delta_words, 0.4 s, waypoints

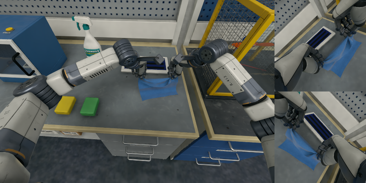R 166 405 412, -9 100 -3, -31 1 95, 0, tips 16 43 122, 21 56 124, 4 58 124, -12 53 122, -28 56 109. L 22 405 407, 8 100 -3, -27 0 -96, 0, tips 16 -45 121, 22 -58 125, 4 -56 124, -12 -53 121, -28 -55 109. Camera 1338, 0 78 62, 100 0 0

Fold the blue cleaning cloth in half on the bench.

R down 26 away 26 tipaway 0t501505498i500495498m500498499r500500500l500500500 L left 2 down 25 away 25 tipaway 0t500495498i499507498m500501499r500500500l500500500
